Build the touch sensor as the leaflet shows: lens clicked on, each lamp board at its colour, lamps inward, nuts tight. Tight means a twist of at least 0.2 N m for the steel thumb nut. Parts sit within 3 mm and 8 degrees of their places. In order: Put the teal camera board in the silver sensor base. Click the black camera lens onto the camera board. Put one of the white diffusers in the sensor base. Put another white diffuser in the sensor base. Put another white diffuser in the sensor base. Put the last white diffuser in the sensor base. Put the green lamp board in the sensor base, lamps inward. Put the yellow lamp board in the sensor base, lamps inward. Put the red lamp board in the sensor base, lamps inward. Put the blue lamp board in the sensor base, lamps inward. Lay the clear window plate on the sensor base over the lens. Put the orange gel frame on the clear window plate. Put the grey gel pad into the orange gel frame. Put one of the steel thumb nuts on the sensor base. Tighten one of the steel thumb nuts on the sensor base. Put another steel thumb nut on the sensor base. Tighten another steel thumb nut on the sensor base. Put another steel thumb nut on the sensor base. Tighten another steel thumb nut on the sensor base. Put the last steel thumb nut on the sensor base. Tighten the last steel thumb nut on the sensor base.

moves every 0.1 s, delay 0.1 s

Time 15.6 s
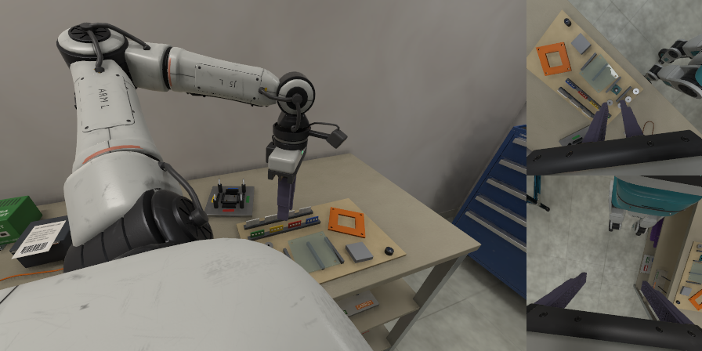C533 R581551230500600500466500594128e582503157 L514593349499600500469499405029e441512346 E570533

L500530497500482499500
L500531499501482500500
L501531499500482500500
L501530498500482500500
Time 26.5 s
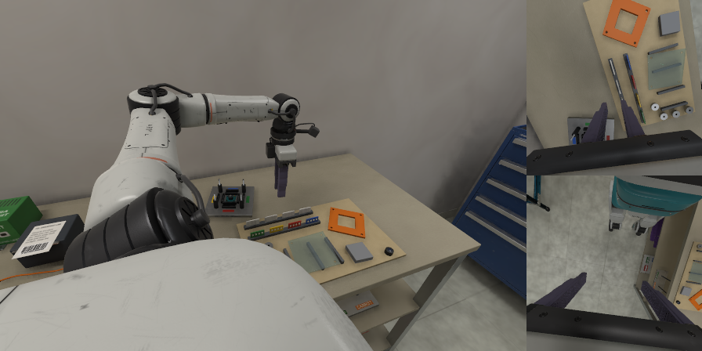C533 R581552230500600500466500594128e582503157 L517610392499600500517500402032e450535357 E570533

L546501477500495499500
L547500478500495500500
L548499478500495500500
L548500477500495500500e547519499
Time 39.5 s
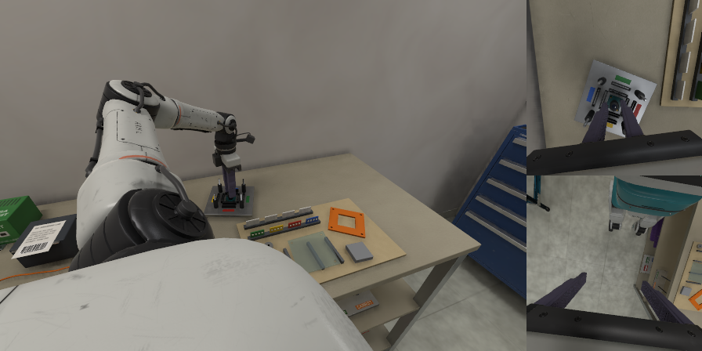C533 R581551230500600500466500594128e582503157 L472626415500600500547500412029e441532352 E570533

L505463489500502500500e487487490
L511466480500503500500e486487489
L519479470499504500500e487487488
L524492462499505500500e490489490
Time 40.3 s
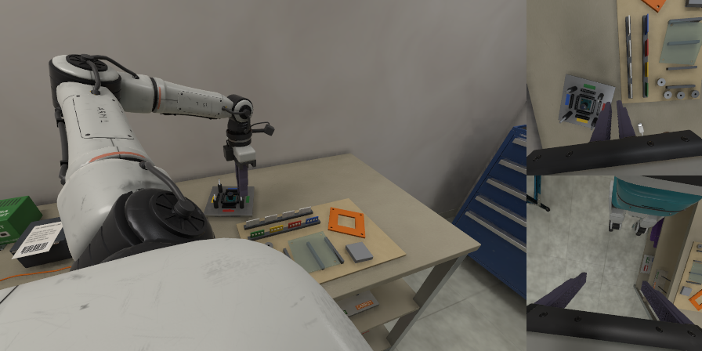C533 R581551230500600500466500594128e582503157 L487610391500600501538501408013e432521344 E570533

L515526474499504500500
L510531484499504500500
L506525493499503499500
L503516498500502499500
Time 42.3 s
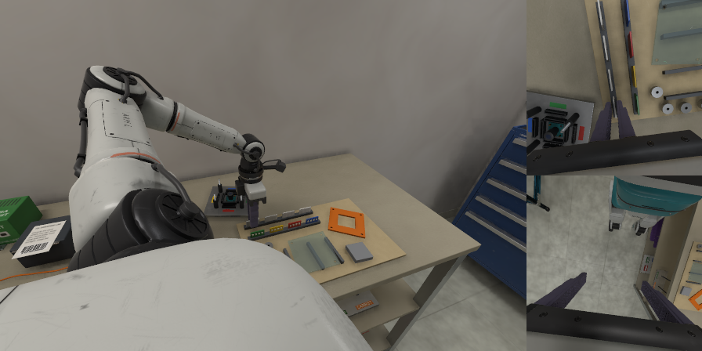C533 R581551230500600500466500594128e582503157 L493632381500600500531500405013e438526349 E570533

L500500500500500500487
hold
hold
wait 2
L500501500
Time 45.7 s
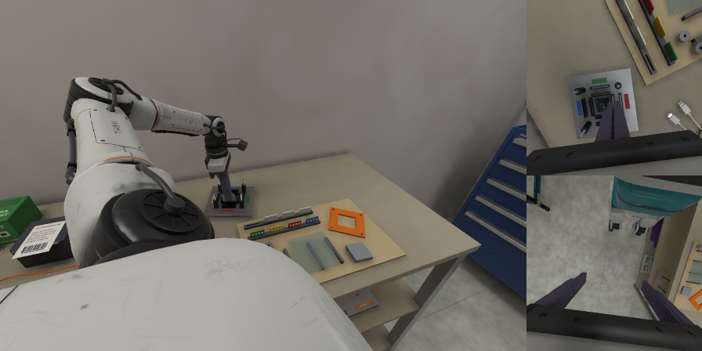C533 R581551230500600500466500594128e582503157 L472627407511599499499500400002e432529347 E570533

L499502502
L498501501
L497500500500500502500
L498501500501500505500
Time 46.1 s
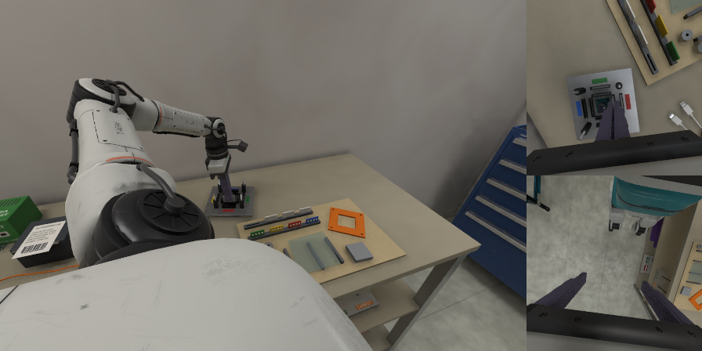C533 R581551230500600500466500594128e582503157 L471628408510599499499500400002e433530347 E570533

L500504499501500507500
L501507500500500506500
L501509500499500505500
L501506500
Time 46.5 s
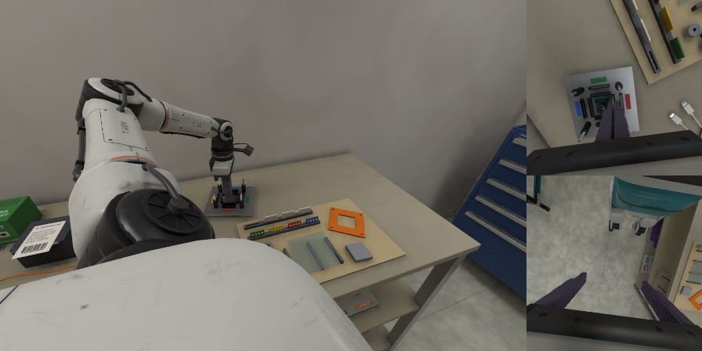C533 R581551230500600500466500594128e582503157 L471630408501600500499500400002e435530349 E570533

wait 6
L501501500500500500514
L501501500500500500507
hold
hold
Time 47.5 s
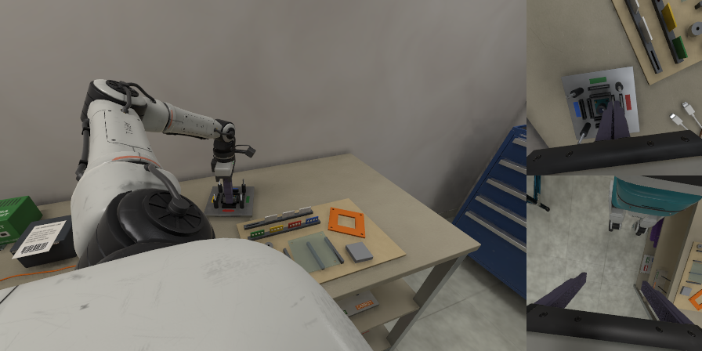C533 R581551230500600500466500594128e582503157 L471631408500600500499500400002e436531350 E570533

hold
hold
hold
hold
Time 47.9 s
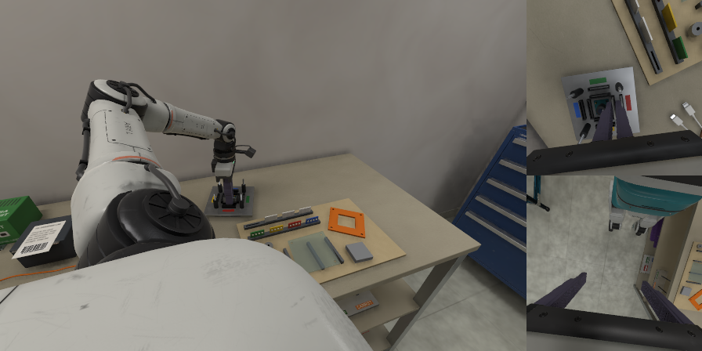C533 R581551230500600500466500594128e582503157 L472631407500600500499500400008e436531350 E570533

L500497500
L500491500
L500480501
L501467502
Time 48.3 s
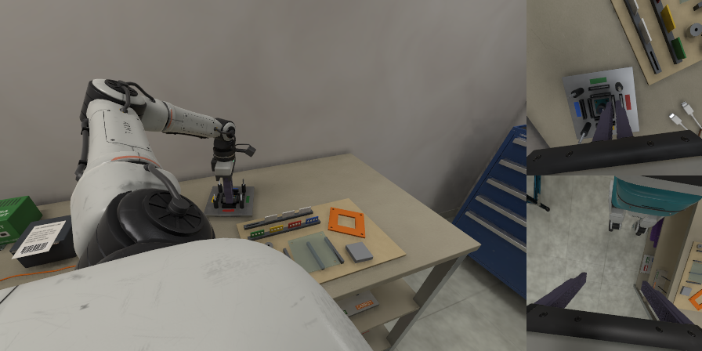C533 R581551230500600500466500594128e582503157 L472629407500600500499500400008e436530349 E570533

L505461499500499500505
L513462493500496500500
L524471485500493500500e497496497
L537486478500492500500e502502502
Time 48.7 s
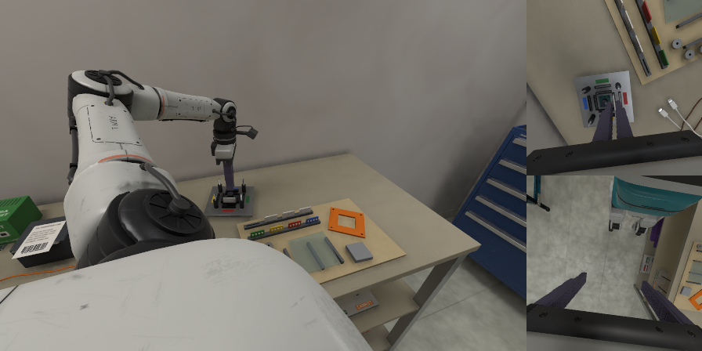C533 R581551230500600500466500594128e582503157 L474614407500600500502500400008e433526347 E570533

L545496476499492500500
L546500476499491500500
L544504475500491500500
L541512474500492499500
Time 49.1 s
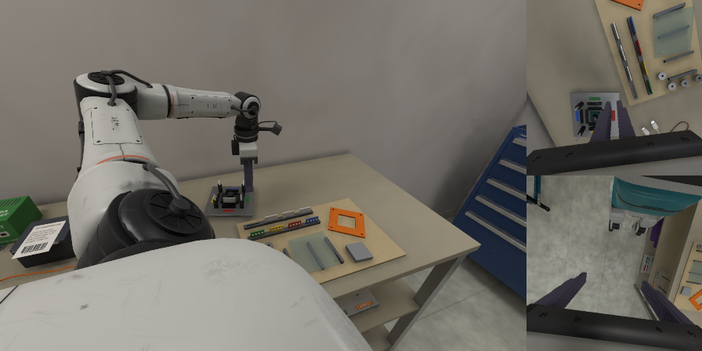C533 R581551230500600500466500594128e582503157 L492610396500600500515500401013e436528349 E570533

L533522478499492499500
L523530487500492500500
L512530494500494500500
L505522497500496499500
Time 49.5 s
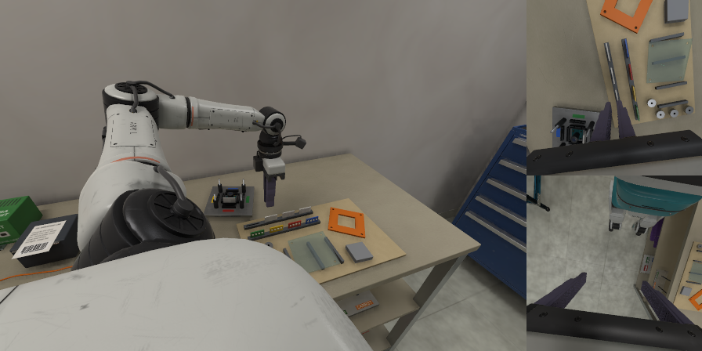C533 R581551230500600500466500594128e582503157 L507619387499600500527500404013e443533354 E570533

L501512499
hold
L500501500
L500500500
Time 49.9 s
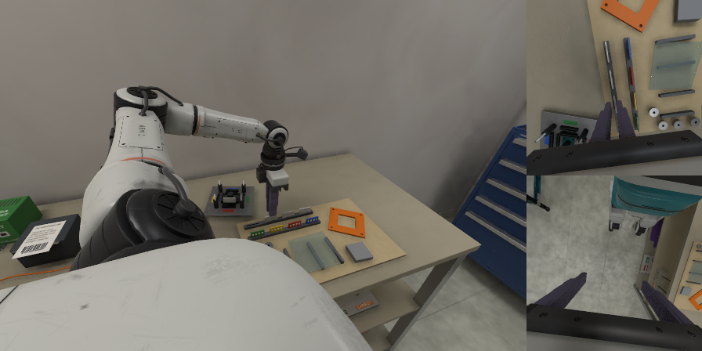C533 R581551230500600500466500594128e582503157 L508625387500600500531500405013e444535354 E570533

hold
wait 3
L499504498500499500500
L498508497
L499511498
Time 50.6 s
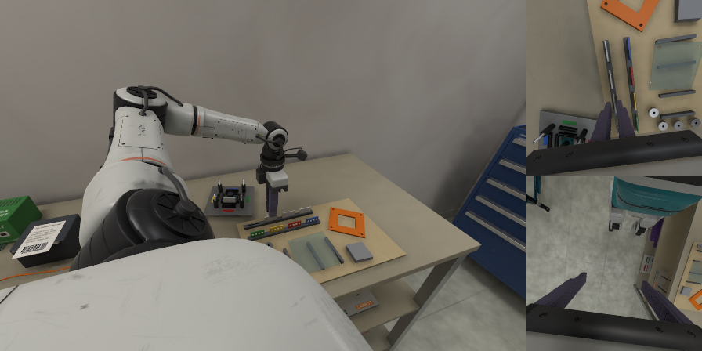C533 R581551230500600500466500594128e582503157 L508626386500600500531500405013e444534354 E570533

L500512499
L500511500
L500509501
hold
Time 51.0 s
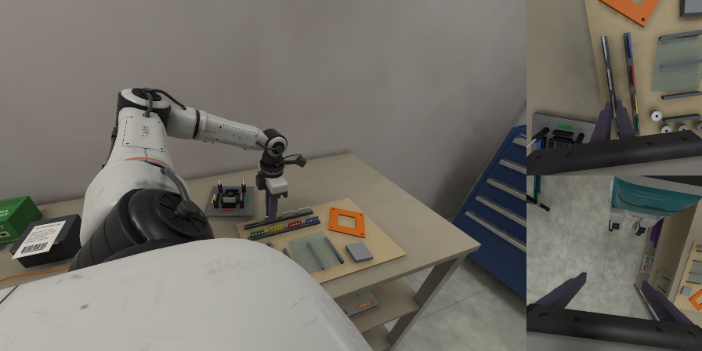C533 R581551230500600500466500594128e582503157 L508631386500600500532500405013e445535355 E570533

hold
L500500500500500500487
hold
L500501500
hold
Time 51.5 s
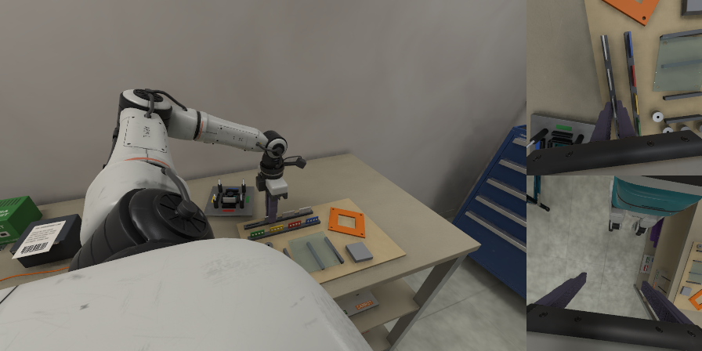C533 R581551230500600500466500594128e582503157 L508632386500600500531500405012e446536355 E570533

hold
hold
L499494501
L499485501
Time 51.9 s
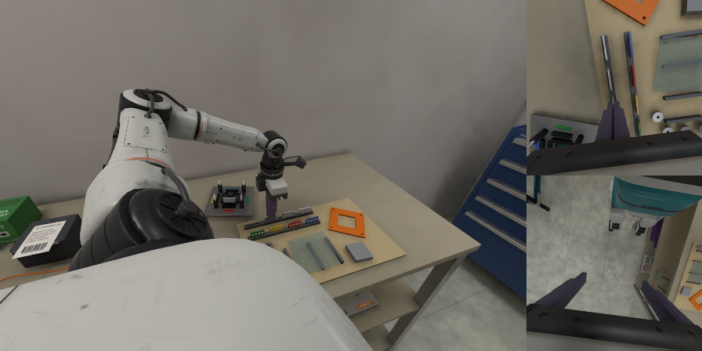C533 R581551230500600500466500594128e582503157 L508632386500600500531500405002e446536355 E570533

L500471501500502500500
L499459502500503499500
L492455508500505498500e487490492
L482457517500507498500e484491490
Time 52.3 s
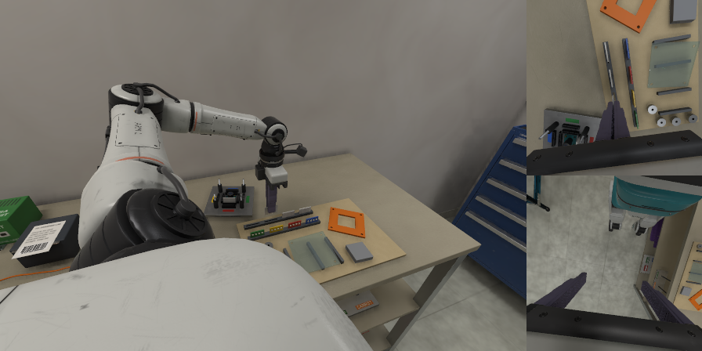C533 R581551230500600500466500594128e582503157 L508620386501600500529500404002e442532353 E570533

L471470526500508498500e485491490
L464484532500508498500e488492491
L462494537500507498500e493497495
L463498539501507498500
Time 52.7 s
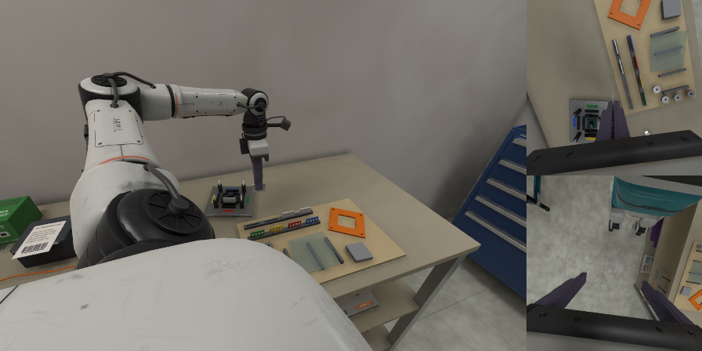C533 R581551230500600500466500594128e582503157 L496606397505600500518499402002e436528349 E570533

L462500538501508498500
L461502536501508498500
L465512534501508498500
L471525530501508498500
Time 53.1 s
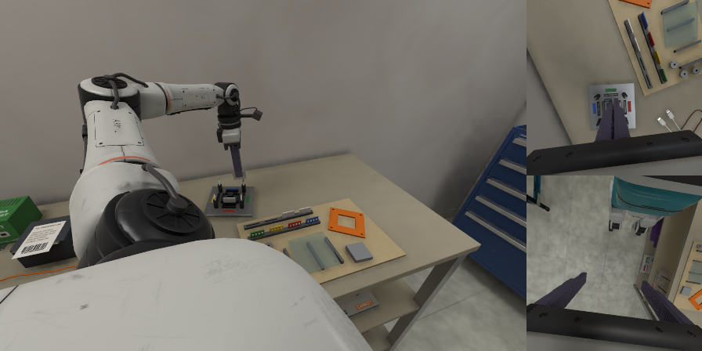C533 R581552230500600500466500594128e582503157 L479606414509600499506499400002e436530349 E570533

L483537518
L495542506
L500534500501501501500
L500521499
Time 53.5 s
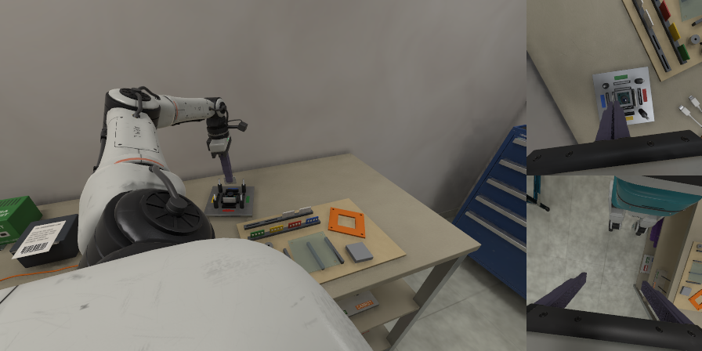C533 R581551230500600500466500594128e582503157 L471620422511599499499499400002e441535353 E570533

L500510499
hold
hold
hold
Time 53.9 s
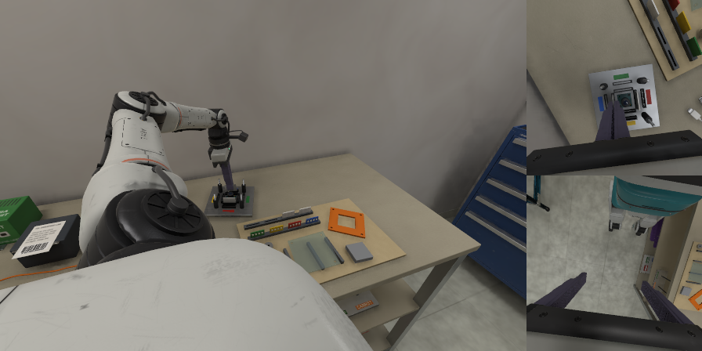C533 R581552230500600500466500594128e582503157 L471626422510599499499500400002e442536354 E570533

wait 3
L501503501
L502506501500499500500
L501506501
L500504501
